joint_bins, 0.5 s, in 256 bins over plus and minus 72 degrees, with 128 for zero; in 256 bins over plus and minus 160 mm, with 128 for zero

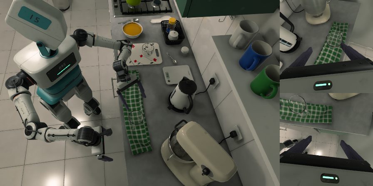R joints 89 23 -59 57 76 -97 -14, 648 -172 172, 22 22 -95, 71 -71 0, 128. L joints 68 40 -54 111 52 -87 43, 587 152 146, 63 -16 -76, -26 -97 -1, 128. Torso joints 371. Camera 898 -325 1237, -26 43 -86, 80 59 5

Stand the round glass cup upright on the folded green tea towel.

128 128 128 128 128 128 128 255 133 153 140 129 164 114 108 255 127
